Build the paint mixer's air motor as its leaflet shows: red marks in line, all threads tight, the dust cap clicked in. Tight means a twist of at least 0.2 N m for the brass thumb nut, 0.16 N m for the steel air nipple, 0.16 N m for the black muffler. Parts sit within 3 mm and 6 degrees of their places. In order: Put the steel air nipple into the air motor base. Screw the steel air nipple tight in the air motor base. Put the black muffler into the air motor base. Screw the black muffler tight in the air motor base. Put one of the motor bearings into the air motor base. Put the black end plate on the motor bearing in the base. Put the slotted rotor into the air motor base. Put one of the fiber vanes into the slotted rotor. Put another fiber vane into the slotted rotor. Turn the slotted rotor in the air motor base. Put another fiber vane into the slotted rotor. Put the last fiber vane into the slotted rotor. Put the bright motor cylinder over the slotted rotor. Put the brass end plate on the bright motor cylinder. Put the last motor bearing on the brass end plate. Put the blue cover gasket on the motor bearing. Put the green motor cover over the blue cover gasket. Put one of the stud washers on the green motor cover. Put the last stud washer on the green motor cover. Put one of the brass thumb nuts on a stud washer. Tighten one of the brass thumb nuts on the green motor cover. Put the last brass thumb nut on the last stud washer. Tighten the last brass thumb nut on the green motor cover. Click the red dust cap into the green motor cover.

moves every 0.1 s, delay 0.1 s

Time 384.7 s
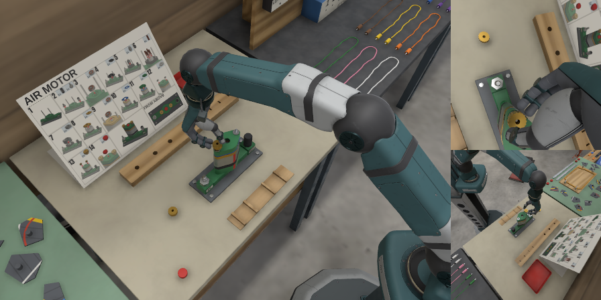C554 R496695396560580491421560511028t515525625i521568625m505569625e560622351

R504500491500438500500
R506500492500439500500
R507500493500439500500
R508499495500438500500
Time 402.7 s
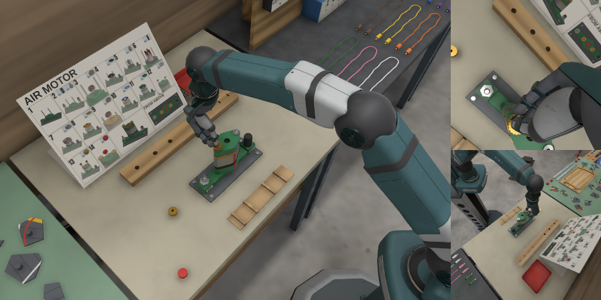C554 R495697397542580456445560558003t515540623i521557625m504560625e561621353

R510501504500561500500
R510501502500560500500
R511501499500560500500
R510501497500559500500
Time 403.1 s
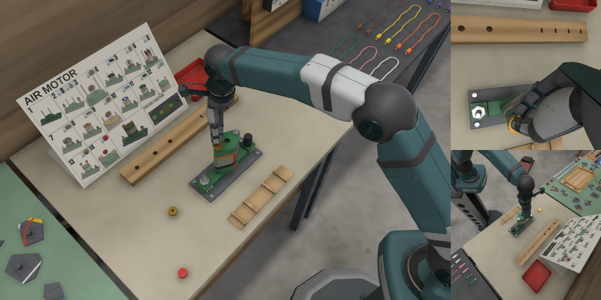C554 R497697399494580440508560579003t515540623i521557625m504560625e567615351

R508501496500554500500
R506501496500545500500
R503501497500526500500
R501501498500510499500
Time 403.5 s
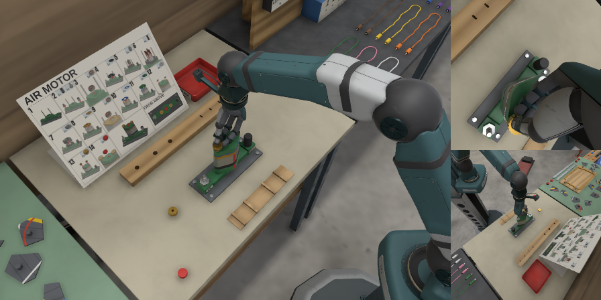C554 R499697399452580464563560549003t515540623i521557625m504560625e573609346

hold
R499501500
Rt500503500
Rt500501500i500499500m500499500
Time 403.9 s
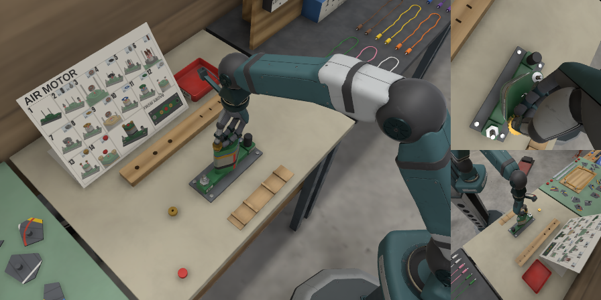C554 R499697398451580465565560547003t515540623i521557625m504560625e573609346

R499500499500497500500t500499500i500501500m500501500
R497499501500483500500t500497500i500504500m500503500
R495498502500466500500t500494500i500506500m500505500
R493498503500451500500t500486500i500511500m500510500
R491499503500444500500t500488500m500506500
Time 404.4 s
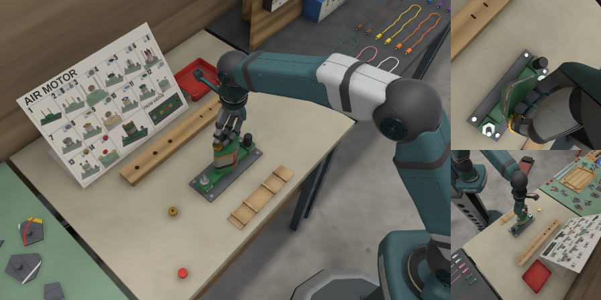C554 R498696398460580455552560560009t515538624i521560625m504563625e572610348

R490499502500441500500t500491501i500505501
R491500499500440500500
R491499497500439500500
R492499495500440500500
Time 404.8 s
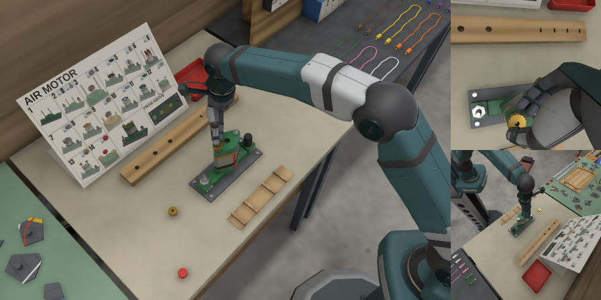C554 R496696398506580440492561579028t515526624i521569626m504569625e566617352

R493500494500440500500
R495500492500440500500
R497499490500440500500
R498499490500440500500
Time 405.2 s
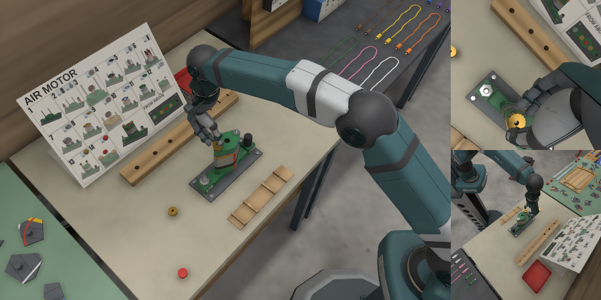C554 R495696397549580465435561546028t515525625i521568626m504569625e561622352

R500500491500440500500
R502501491500439500500
R505501491500439500500
R506500493500440500500
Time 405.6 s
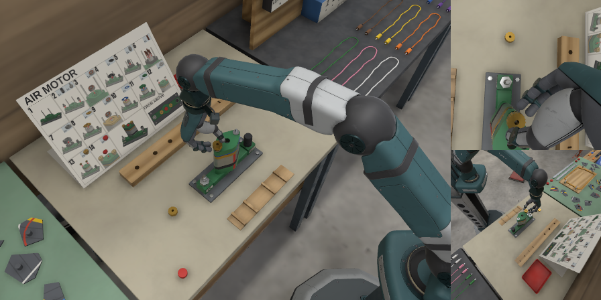C554 R495696395559580515423560480028t515525625i521568626m504569625e559620348

R507500494500440500500
R508500496500440500500
R509499498500440500500
R509499500500440500500
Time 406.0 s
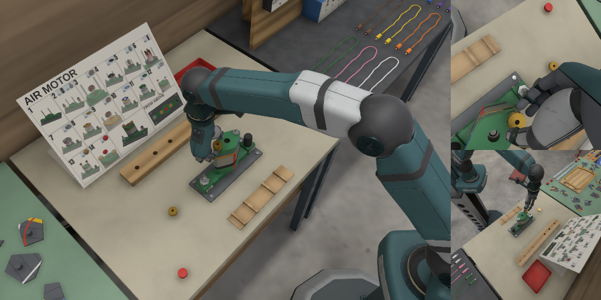C554 R497696394527580554464560429028t515525625i521568626m504569625e563614343

R509501502500440499500
R509502503500441499500t500506500i500494500m501495500
R508503504500446500500
R506503504500455500500t500506500i500494500m500495500
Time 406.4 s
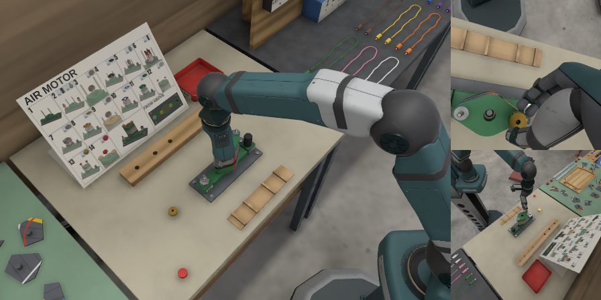C554 R499696395478580556530561426026t515526625i521567626m504568625e570608340

R503502502500473500500t500506500i500493500m500495500
R501501500500493499500t500505500i500494500m500495500
R498500498500515500500t500505500m500495500
R496500497500533500500t500501500i500499499m500498500
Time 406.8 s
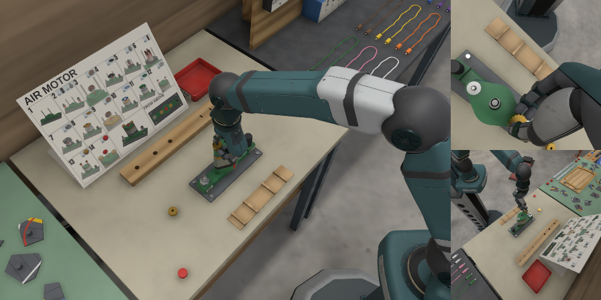C554 R500697395457580542557560444012t515534625i521560626m504561625e572606340

R493500496500547500500t501506498i500494498m500498499
R490500496500556500500t501507498i500493498
R489500498500560500500m500496498
R489500501500560500500
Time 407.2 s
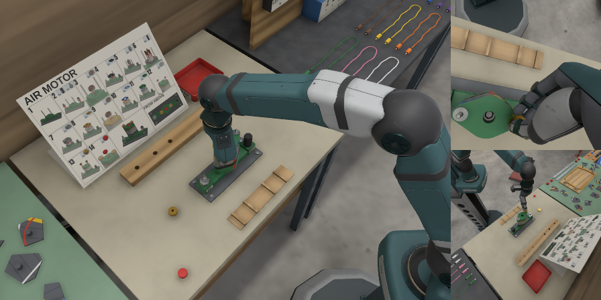C554 R499697394494580560508560421006t515538624i522557626m504561625e566611341

R490501504500560500500
R490501506500560501500i499494498
R492501507500560501500m500496499
R493501509500560501500
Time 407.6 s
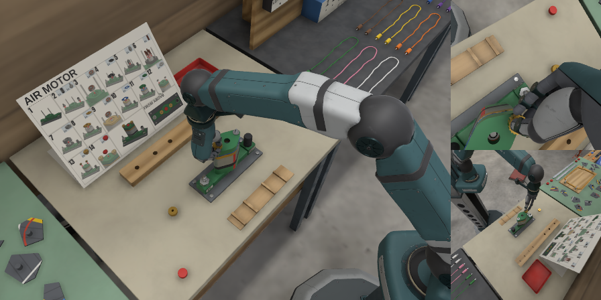C554 R497697394536580548453560436005t515539624i522557626m504560625e562616344

R495501510500560500500
R497501511500561500500
R500501512500560500500
R503501512500560501500
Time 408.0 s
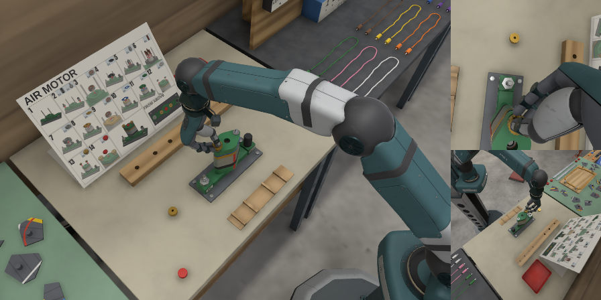C554 R495697395560580505421561493004t515538624i522556626m504560625e559622349

R505501510500560501500
R507501509500561500500
R508501507500561500500
R510501506500560500500
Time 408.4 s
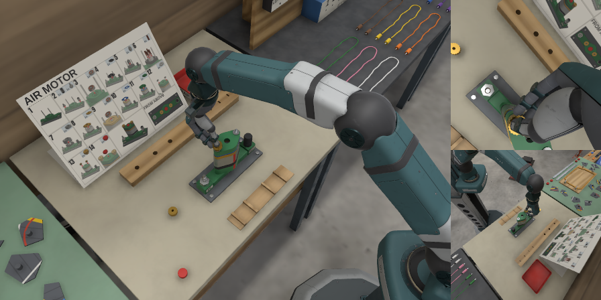C554 R495697397544580458442560555004t515538624i522556626m504559625e561621353

R511501503500560500500
R511501501500560500500
R512501499500560500500
R511501497500559500500
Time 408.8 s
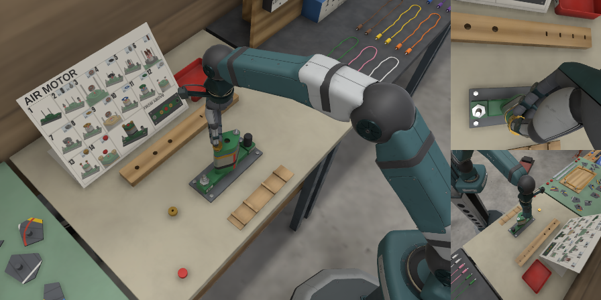C554 R496697399498580440502560580004t515538624i522556625m504559625e567616351

R509501496499553500500
R507501495499545499500
R504501496499527499500
R501501497500511499500
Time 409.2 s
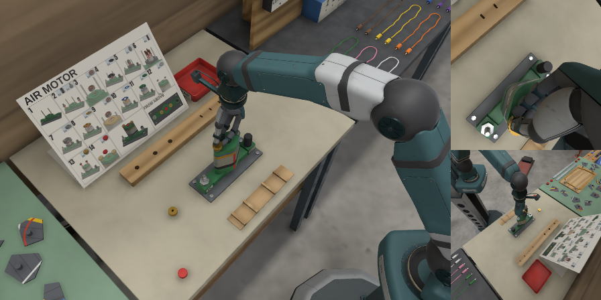C554 R498697399457580458556560557003t515538624i521555625m504559625e572610348

R500501497t501504499m500496499
hold
Rt500503499i500498500m500497499
R499500497t500501500i500499500m500499500
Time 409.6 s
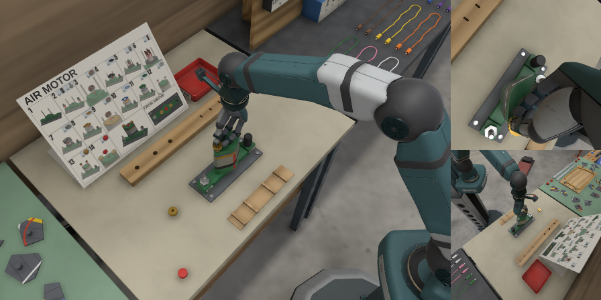C554 R499697399453580462561560551003t515538624i521554625m504559625e572609347

R499499497500498500500t500499500i500501500m500501500
R498498498500486500500t500496500i500503500m500503500
R496498498500472500500t500494500i500505500m500505500
R494497498500458499500t500483500i500519499m500517499
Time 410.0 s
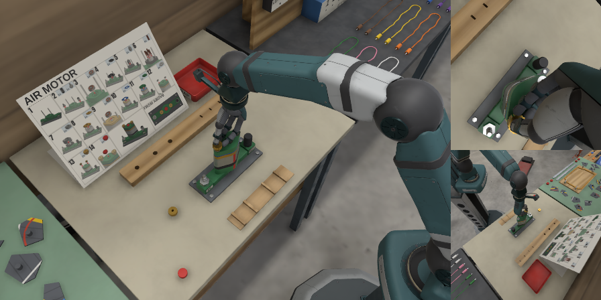C554 R498696398459580456554560559008t515537624i522558626m504562625e572609347

R492497498501448500500t500484500i500521498m501517499
R493498498506446504500t500487500i499520498m500510500
R494498498511448508500i499506500m500501500
R497498496513449508500i499498501
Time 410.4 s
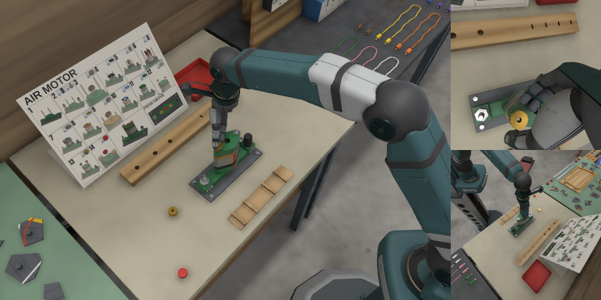C554 R497696397493582443501557582043t515520624i521580624m504577625e570612349

R497499495513448505500i500495501m500498500
R497500496514448502500
R497500495515449501500i500498500
R499500494518455504500
